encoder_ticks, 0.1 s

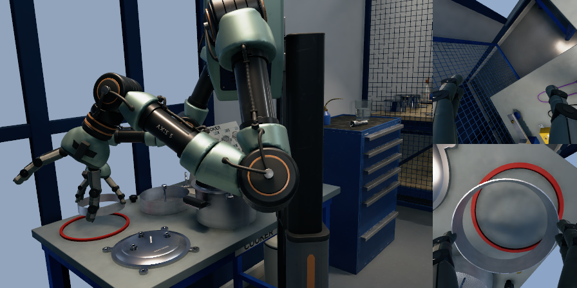R joints 20 8 72 8 -91 12, 527 -298 100, 1 0 -100, 97 -25 1, 126, tips 0 -84 140, 12 85 140, -12 86 140. L joints -13 30 142 19 -90 23, 434 284 320, 58 0 -81, -81 0 -58, 126, tips 0 75 145, 12 -74 147, -12 -74 147. Torso joints 943. Base. Camera 136 1003 556, -2 -98 -20, -100 3 -4
2275,2138,2867,2134,1007,2183,126,0,-84,140,12,85,140,-12,86,140,1906,2388,3661,2267,1026,2312,126,0,75,145,12,-74,147,-12,-74,147,943,0,0,2048

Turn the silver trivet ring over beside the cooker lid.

2226,2162,3029,2162,888,2163,126,0,-60,148,12,67,147,-12,68,147,1905,2388,3662,2267,1026,2312,126,0,75,145,12,-74,147,-12,-74,147,943,0,0,2048
